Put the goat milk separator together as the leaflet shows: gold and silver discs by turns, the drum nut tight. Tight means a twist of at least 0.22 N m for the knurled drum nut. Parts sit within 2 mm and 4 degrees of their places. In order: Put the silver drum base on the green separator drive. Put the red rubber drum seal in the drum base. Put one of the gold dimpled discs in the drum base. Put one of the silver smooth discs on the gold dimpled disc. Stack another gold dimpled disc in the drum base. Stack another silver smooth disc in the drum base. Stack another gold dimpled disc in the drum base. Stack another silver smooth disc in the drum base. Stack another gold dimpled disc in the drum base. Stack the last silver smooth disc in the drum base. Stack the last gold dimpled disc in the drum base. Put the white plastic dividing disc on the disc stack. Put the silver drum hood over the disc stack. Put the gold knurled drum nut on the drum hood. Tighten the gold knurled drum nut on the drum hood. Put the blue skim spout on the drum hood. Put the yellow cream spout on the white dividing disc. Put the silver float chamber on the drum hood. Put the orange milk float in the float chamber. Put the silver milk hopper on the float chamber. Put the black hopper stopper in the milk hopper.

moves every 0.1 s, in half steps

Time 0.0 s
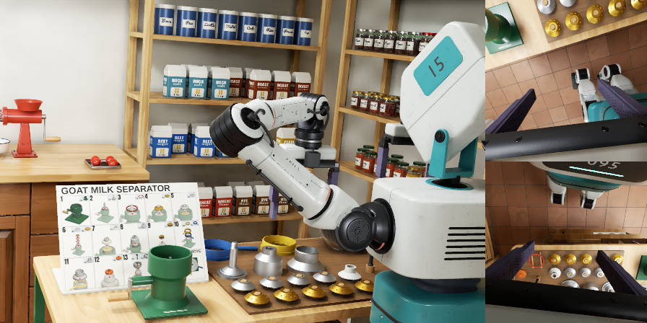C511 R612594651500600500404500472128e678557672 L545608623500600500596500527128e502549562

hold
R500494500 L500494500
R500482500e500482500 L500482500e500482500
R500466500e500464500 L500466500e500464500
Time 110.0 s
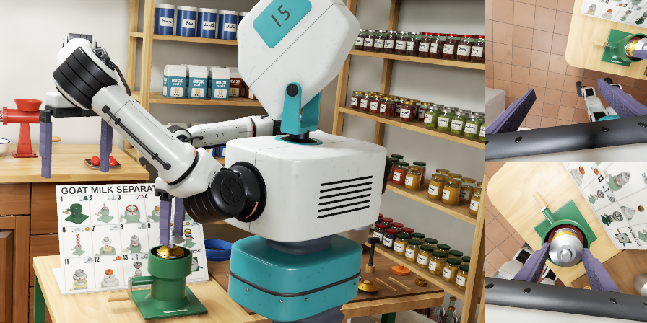C511 R466640654501600500535500594067e536562681 L417585594500600500573500569128e437526522

R498544501
R498534501
R500522500
R500510500
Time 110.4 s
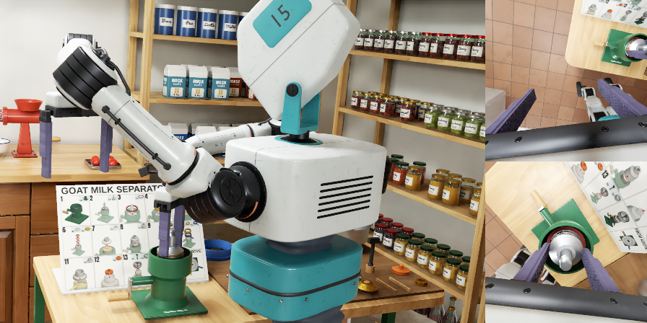C511 R466646654500600500535500594067e535566681 L417585594500600500573500569128e437526522

hold
hold
R498504501500500500514
R498504501500500500506
hold
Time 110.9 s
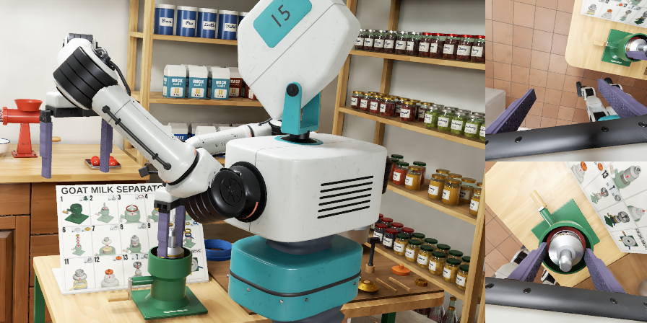C511 R466647654500600500535500594081e535566681 L418585594500600500573500569128e437526522

hold
R500500500
hold
R500498500
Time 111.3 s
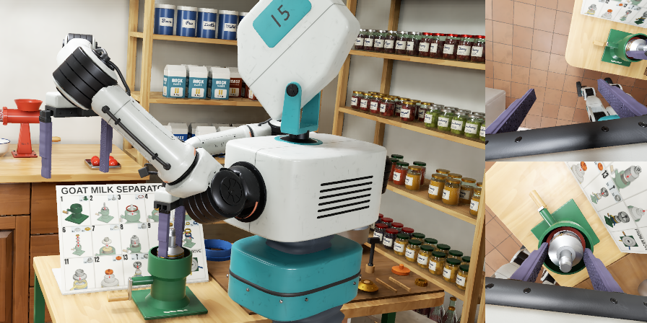C511 R466647654500600500535500594073e535566681 L417585594500600500573500569128e437526522

R500486500
R501472502
R507464502
R518466504500500500509
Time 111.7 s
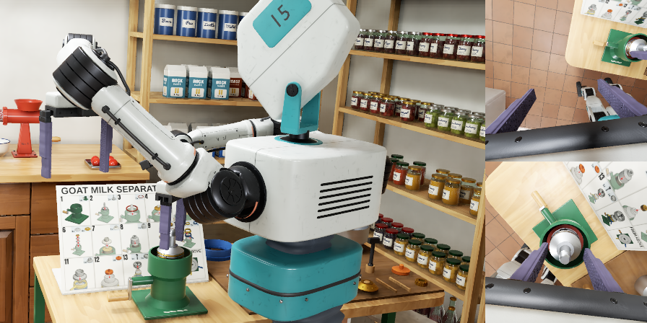C511 R467641655500600500535500594073e536564681 L417585594500600500573500569128e437526522

R541482511
R566502519
R585514530
R596518534e585496540
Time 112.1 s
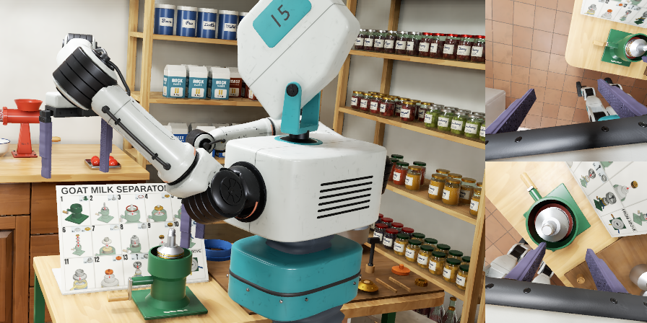C511 R483641660499600500535500594082e548562689 L417585594500600500573500569128e437526522

R603524533
R604526532
R606528531
R604526532
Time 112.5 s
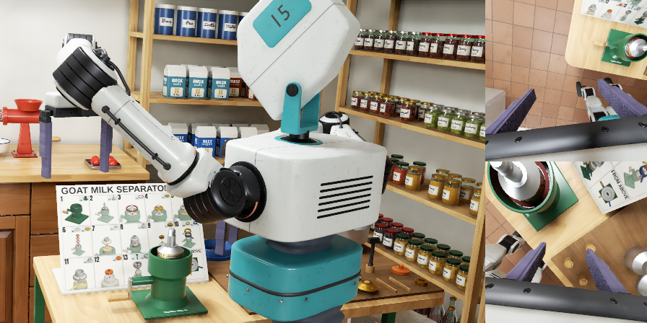C511 R506647667499600500535500594082e570563696 L417585594500600500573500569128e437526522

R603524531
R602520529500500497500e604508499
R602522532
R600522533
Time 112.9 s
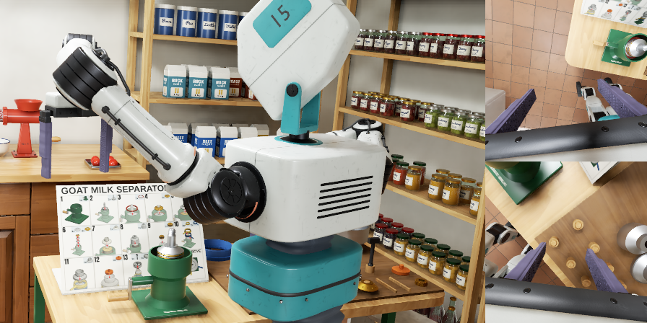C511 R528652674500600500535500594082e595566696 L417585594500600500573500569128e437526522

R603522533
R603522533
R603522533
R603522533
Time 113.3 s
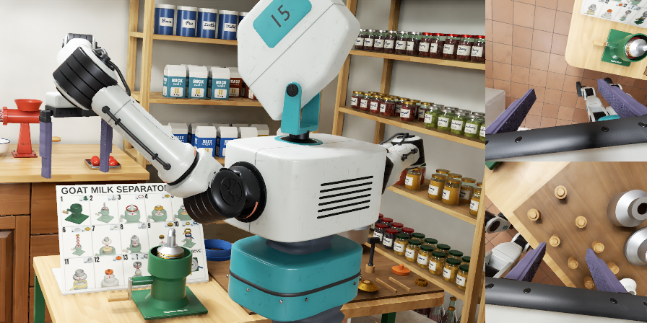C511 R551657681500600500535500594082e621573687 L417585594500600500573500569128e437526522

R602524532
R599524531
R599522531
R600522533e568524415
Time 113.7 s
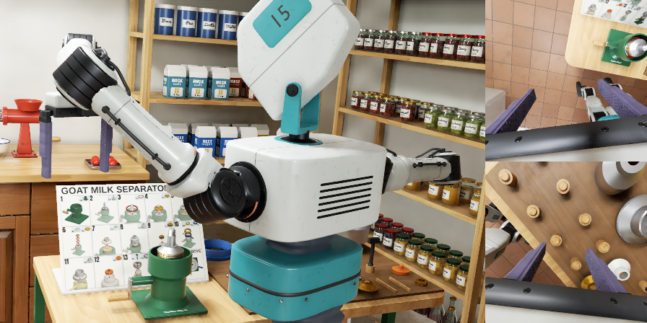C511 R573662689500600500535500594082e642579670 L417585594500600500573500569128e437526522

R602522532e555526415
R600522533e543520422
R601522535e533510433
R599522534e527510440
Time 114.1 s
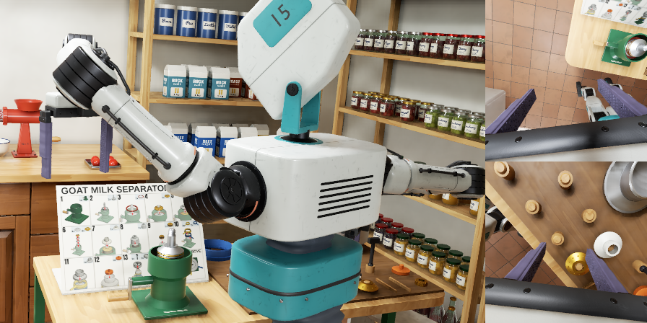C511 R595667696500600500535500594082e652584652 L417585594500600500573500569128e437526522

R585518530
R567514523
R544516514
R521518507
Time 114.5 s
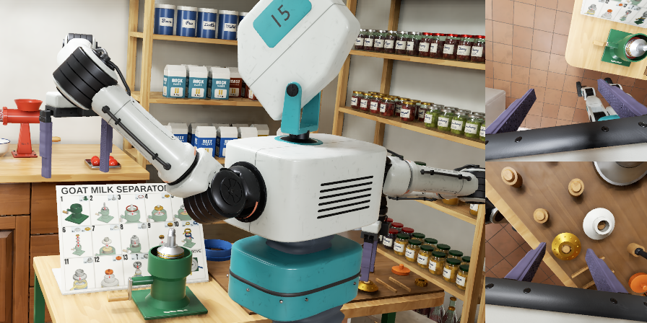C511 R608670700500600500535500594082e655584645 L417585594500600500573500569128e437526522

R507512502
R500504500
hold
hold
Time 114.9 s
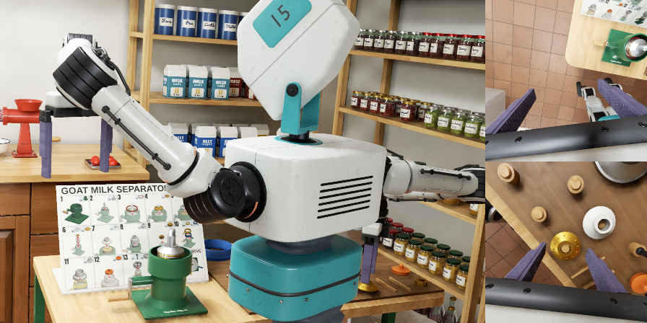C511 R608671700500600500535500594082e655584645 L417585594500600500573500569128e437526522

R500506500
R499514498
R499526498e498506504
R500534500
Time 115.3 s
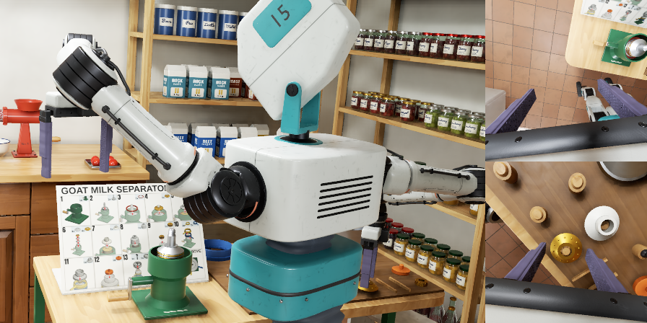C511 R608676700500600500535500594082e655585646 L417585594500600500573500568128e437526522

R500530500
R500520500
R500508500
hold
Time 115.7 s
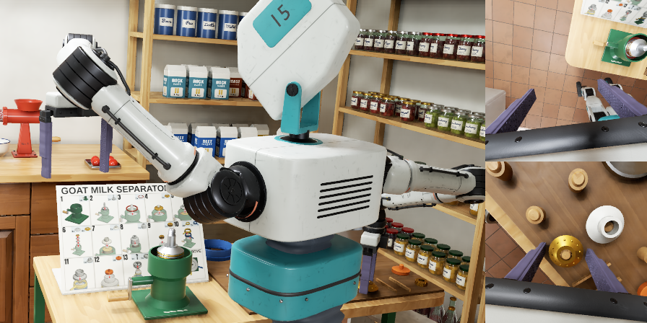C511 R608679700500600500535500594082e654584648 L417585594500600500573500569128e437526522

R502500499500500500481
hold
R500500500
hold
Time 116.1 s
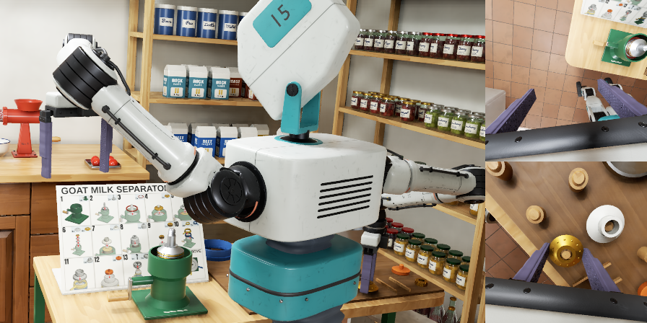C511 R608679700500600500535500594067e654584648 L417585594500600500573500569128e437526522

hold
hold
R500500500500500500494
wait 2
R500488500
R500472500
R494452499e504504486
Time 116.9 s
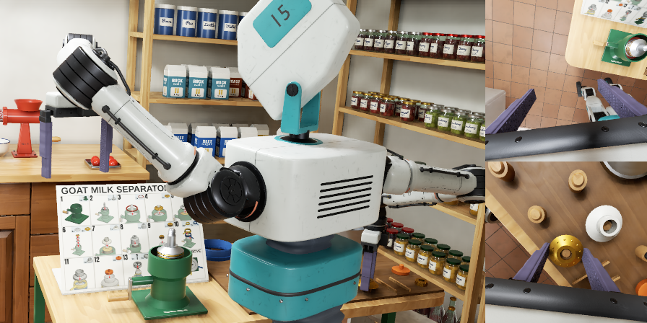C511 R608676700500600500535500594067e655584647 L417585594500600500573500569128e437526522

R483438495e503504490
R463442489e500500503
R441456480e491496525
R419466475e485494542
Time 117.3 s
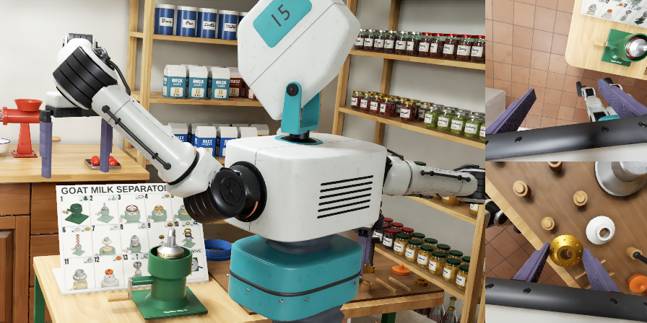C511 R600664698500600500535499594067e654584647 L417585594500600500573500569128e437526522

R408472471e476492557
R405474470e468492566
R404476472
R404474472
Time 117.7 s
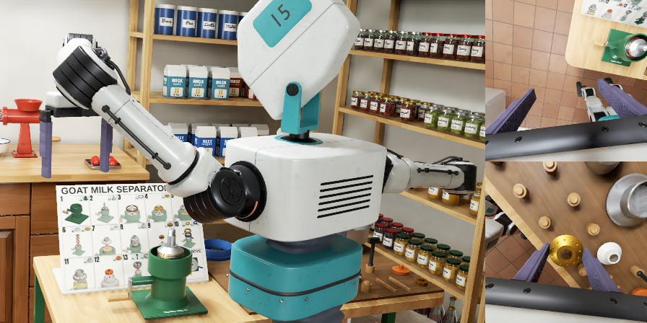C511 R580658691501600500535499594067e648582662 L417585594500600500573500569128e437526522

R405472470
R404472469
R403472467
R403472467
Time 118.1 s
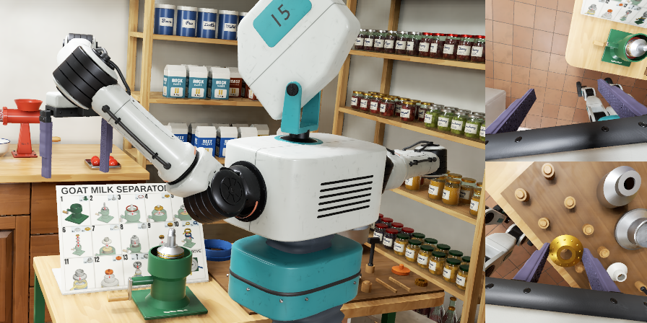C511 R558652684501600500535499594067e632576680 L417585594500600500573500569128e437526522

R402472470
R402474470e399460557
R402476470e396462546
R404474472e393468536
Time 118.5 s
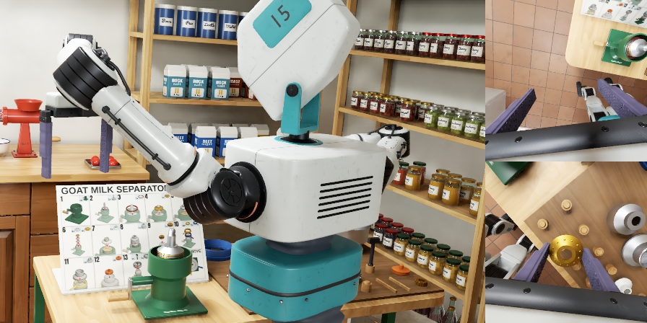C511 R537646677501600500535499594067e609568692 L417585594500600500573500569128e437526522

R405472470e393474526
R405472470e396472516
R404472469e397476508
R402472470e398478499
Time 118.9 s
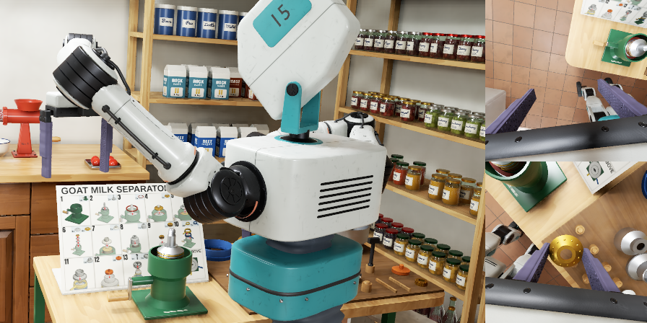C511 R516640671501600500535499594067e585561696 L417585594500600500573500569128e437526522

R402472470e399478491
R402472470
R404474469
R406476468
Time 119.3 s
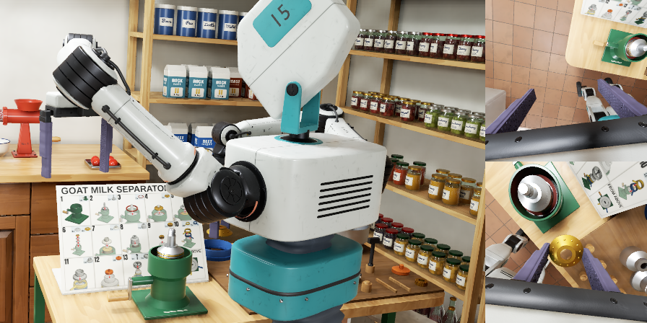C511 R494634664501600500535500594067e562558693 L417585594500600500573500569128e437526522

R404474466
R404478469
R409484472
R427490479
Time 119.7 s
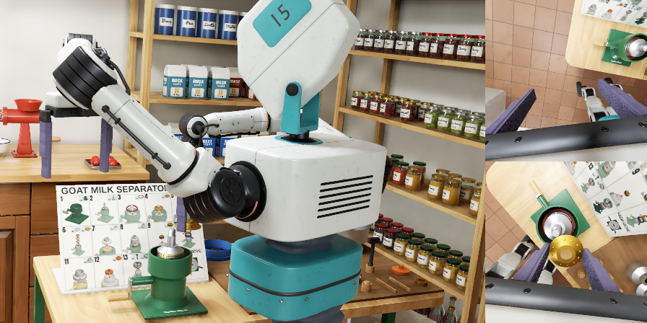C511 R474630656502600500535500594067e543557684 L417585594500600500573500569128e437526522

R448496485
R474508493
R490518497
R498514501
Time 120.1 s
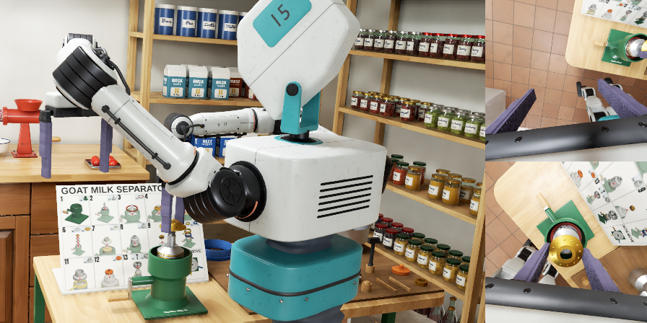C511 R467631654501600500535500594067e536558680 L417585594500600500573500569128e437526522

hold
hold
R500508500
R498520501
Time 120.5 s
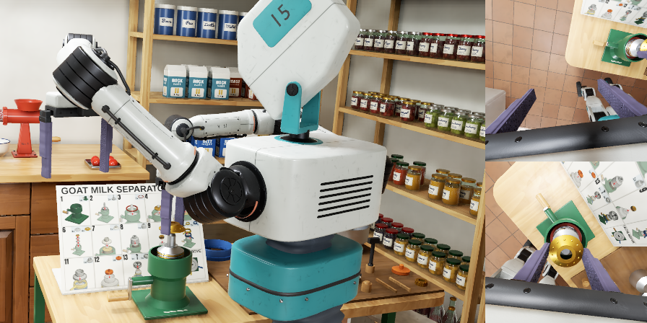C511 R466632654500600500535500594067e536559680 L417585594500600500573500569128e437526522

R498536501
R500546500
R499546498
R499538498
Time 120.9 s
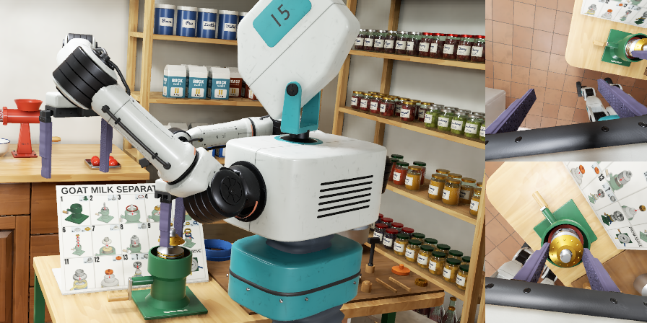C511 R466641654501600500535500594067e535563681 L417585594500600500573500569128e437526522

R500528500
R501520502
hold
R500504500
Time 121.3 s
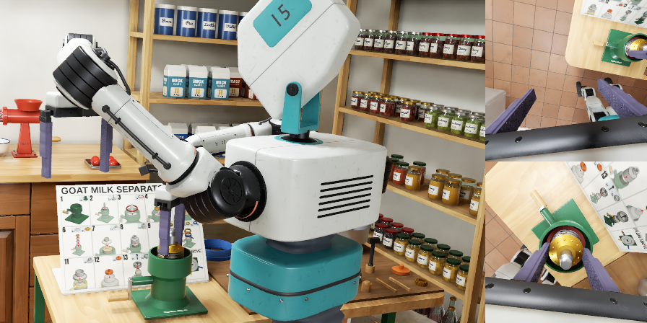C511 R466645654500600500535500594067e535565681 L418585594500600500573500569128e437526522

hold
hold
R500504500500500500514
R500504500500500500506
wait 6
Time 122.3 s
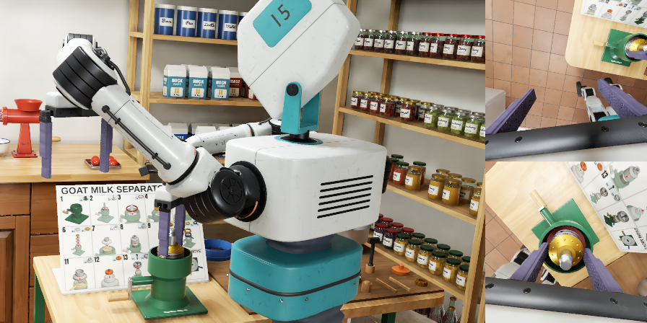C511 R466646654500600500535500594073e535566681 L417585594500600500573500569128e437526522

R500492500
R500480500e500482497
R498460501
R497438500
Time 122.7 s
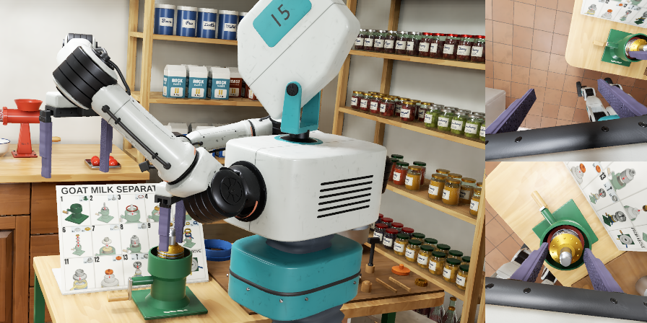C511 R466641654500600500535500594073e535562681 L417585594500600500573500569128e437526522

R499428498
R503436500
R513458507500500500479
R530486515
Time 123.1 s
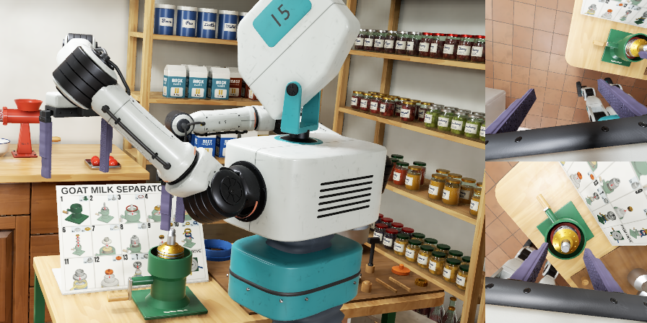C511 R467628655500600500535500594073e538556681 L417585594500600500573500569128e437526522

R550504524
R571514535501500502500
R585518543
R588522543500500503500
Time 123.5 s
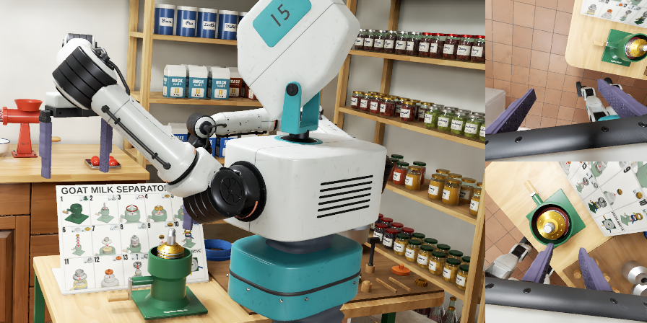C511 R482630662499600501535500594052e552556689 L417585594500600500573500569128e437526522

R589528545500500503500
R592532545501500502500
R593530546501500502500e602512519
R594526545501500502500
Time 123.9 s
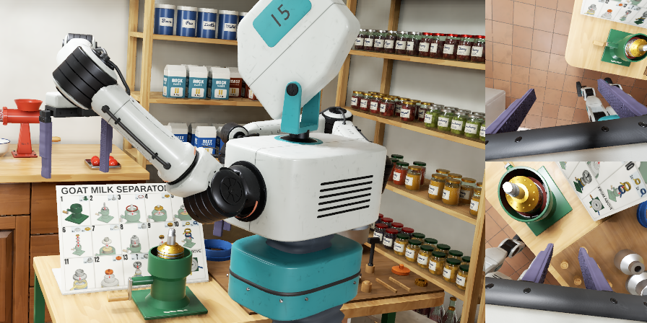C511 R501637672496600501535500594052e575560696 L417585594500600500573500569128e437526522

R593524546501500502500
R593526546501500502500
R592526545501500502500
R592526542501500502500
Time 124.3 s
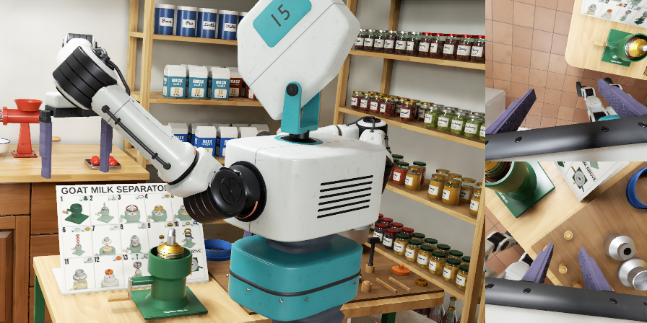C511 R522642682493600502535500594052e600566695 L417585594500600500573500569128e437526522

R590526543501500502500
R591528548501502502500
R591528548501502502500
R593526546501500502500
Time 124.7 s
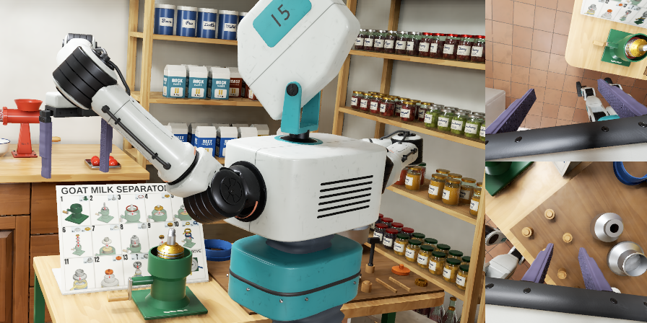C511 R542648692490599503536501593052e623573686 L417585594500600500573500569128e437526522

R593524546
R592526545501500502500
R590528546502500503500
R590528546e554524437
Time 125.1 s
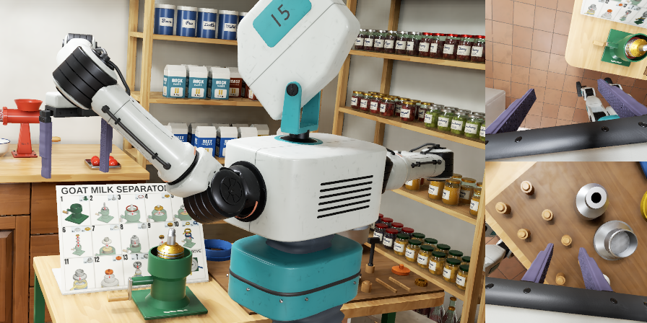C511 R562654703488599504535501594052e640578672 L417585594500600500573500569128e437526522

R590526546501500502500
R589526545502500503500
R592528542
R590528543503500500500e521512463
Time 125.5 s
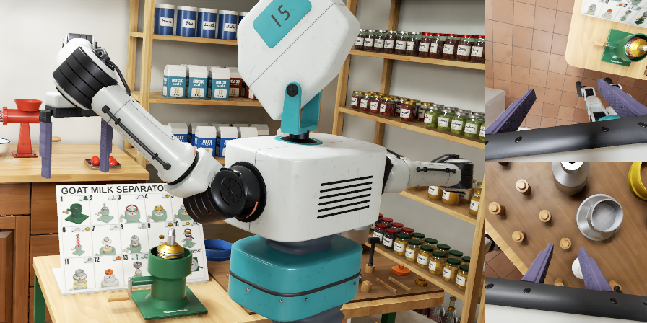C511 R582660712486599505535501594052e648582661 L417585594500600500573500569128e437526522

R583526541501500502500e516514469
R571524535502502503500
R551522526
R528522513502500499500
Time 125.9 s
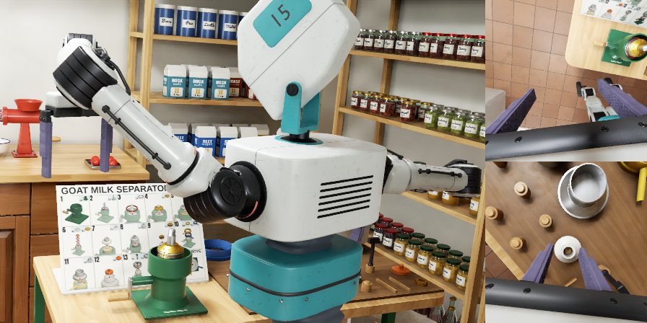C511 R598666720484598506536501593052e651584656 L418585594500600500573500569128e437526522

R512516506
hold
R500502500
hold
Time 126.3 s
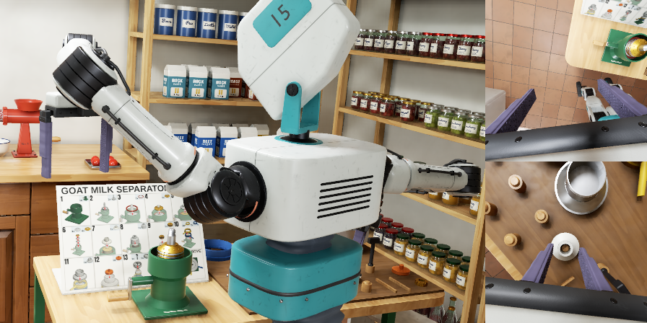C511 R599668721484599506535500594052e651583656 L417585594500600500573500569128e437526522

hold
hold
R500510500
R499522498
R497526500
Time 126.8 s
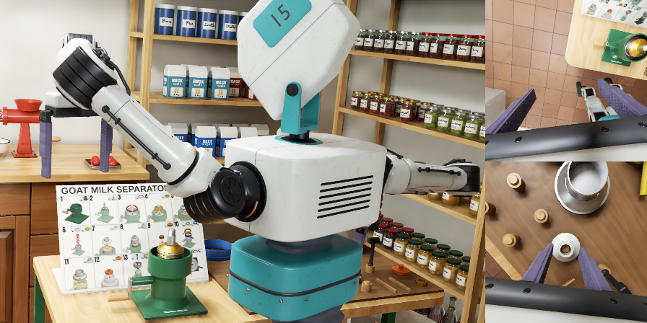C511 R599670721484599506535500594052e650583657 L417585594500600500573500569128e437526522

R500526500
R500516500
hold
hold
R500500500500500500460
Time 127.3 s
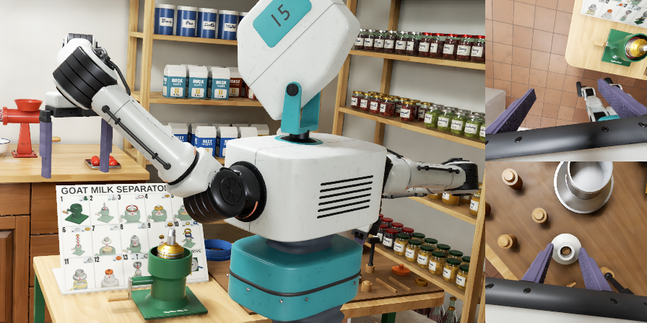C511 R599674721484599506535500593052e650583658 L417585594500600500573500569128e437526522

R500500500500500500460
R500500500500500500460
hold
R500500500500500500460
R500500500500500500468
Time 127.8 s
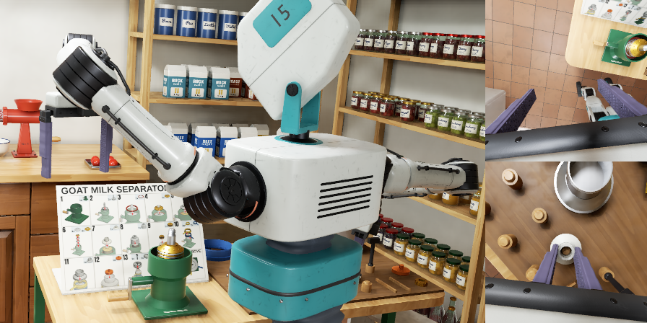C511 R599674721484599506535500593032e650583658 L417585594500600500573500569128e437526522

hold
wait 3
R500486500
R497470500
R489454493e506508488
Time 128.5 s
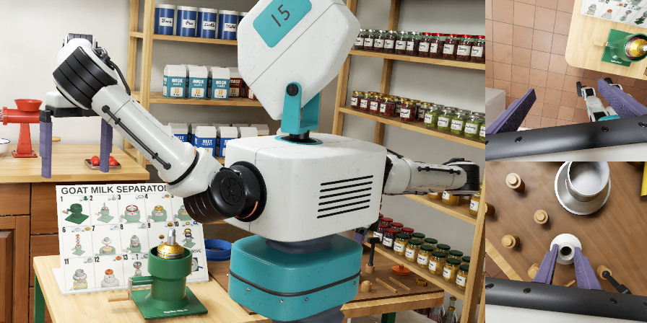C511 R598669720484599506535500593032e650583657 L417585594500600500573500569128e437526522

R477444487e506508488
R454448478e500502500
R430460469e492494516
R413468461e487494526
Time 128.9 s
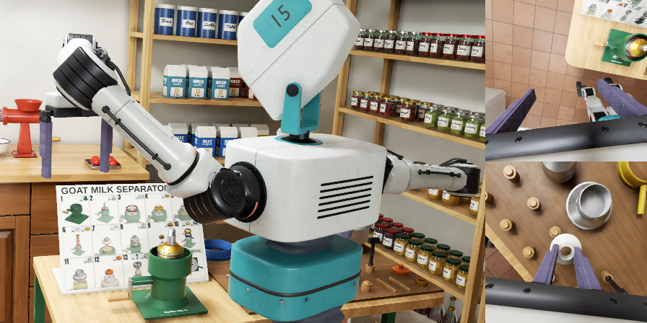C511 R587659715485599506536499593032e650583657 L417585594500600500573500569128e437526522

R407470459
R407470456
R410472451
R407470451
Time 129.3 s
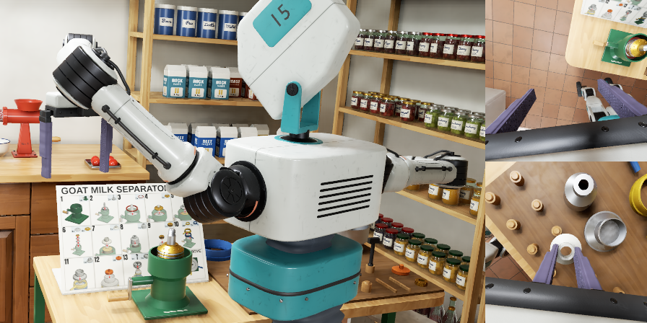C511 R566652705485599507536499593032e645580666 L417585594500600500573500569128e437526522

R407470451
R406470452
R406472452
R404472453
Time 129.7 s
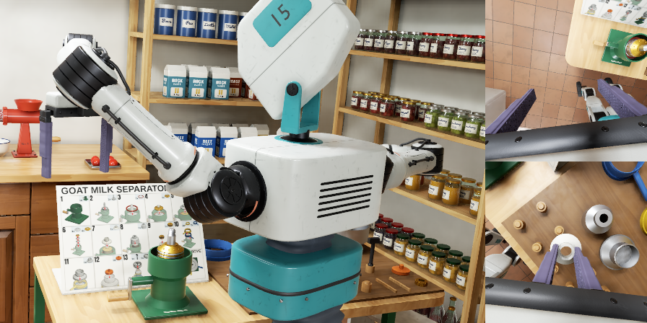C511 R546646694485599506536499593032e632575679 L417585594500600500573500569128e437526522

R403470455e418466560
R403468455e405460554
R404468453e399462547 L500500500
R406470452e395464538
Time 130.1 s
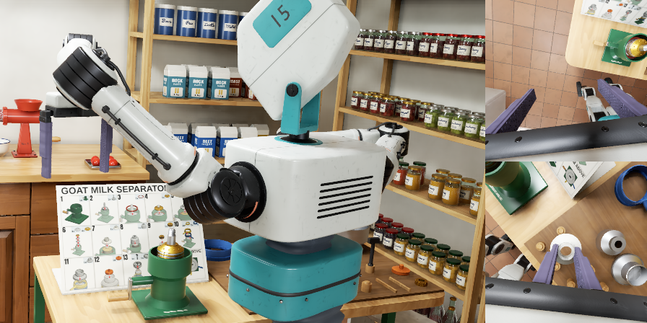C511 R524639683485599506536499593032e611567692 L417585594500600500573500569128e437526522

R406470452e391462527
R404470453
R403470455
R404468453
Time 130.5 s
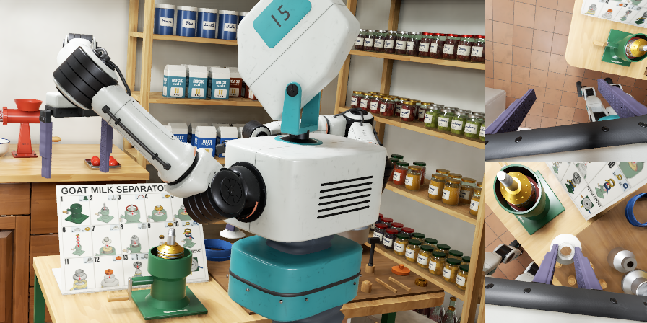C511 R503632673485599506536499593032e586560696 L417585594500600500573500569128e437526522

R407468454
R407468456e402472483
R405470458e403474475
R407474456e404482469
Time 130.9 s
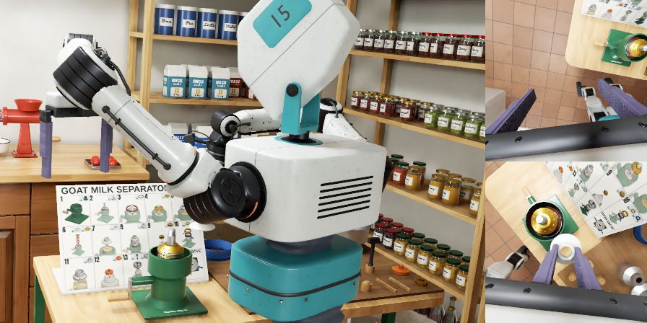C511 R483626663485599506536500593032e563554692 L417585594500600500573500569128e437526522

R410480457e409490465
R422488462e426494467
R442498472
R466508483
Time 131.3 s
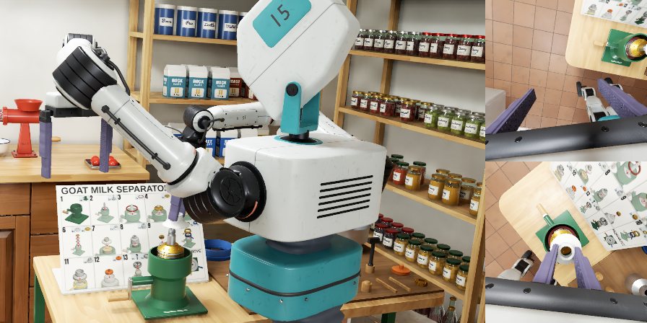C511 R467624655485599506535500594032e546552685 L417585594500600500573500569128e437526522

R485514491
R496512498
hold
hold
hold
